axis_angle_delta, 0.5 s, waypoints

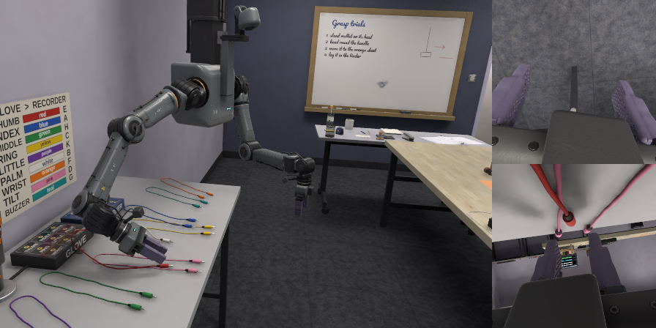R 271 -729 844, 70 42 -57, -51 86 0, 33. L 489 48 746, 0 0 -100, 0 -100 0, 94. Base. Camera 880 -1548 1436, -38 88 -29, 91 41 5

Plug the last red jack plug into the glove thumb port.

right position: -0.1 0.0 -2.1; rotation: -0.46 0.25 -0.85 0.2; gripper: 2.6
left position: 0.0 0.1 0.0
base: 0.0 0.0 0.0
